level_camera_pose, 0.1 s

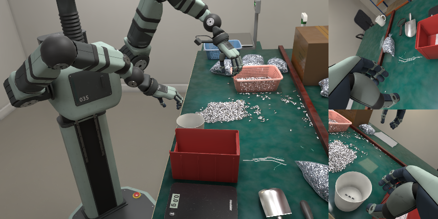R -19 531 1002, 12 93 34, 99 -10 -8, 40, tips 13 13 104, 18 66 105, 3 66 105, -10 66 102. L 215 453 1085, 0 100 0, -63 0 78, 36, tips 13 -15 104, 18 -64 106, 4 -63 105, -10 -64 102. Camera 1487, -4 48 87, 100 8 0
R495633501512593534599490492040t500500500i500500500m500500500r500500500 L554613521500600500437500578036t500500500i500500500m500500500r500500500

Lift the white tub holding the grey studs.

R497642505512592537599489497040i500500501
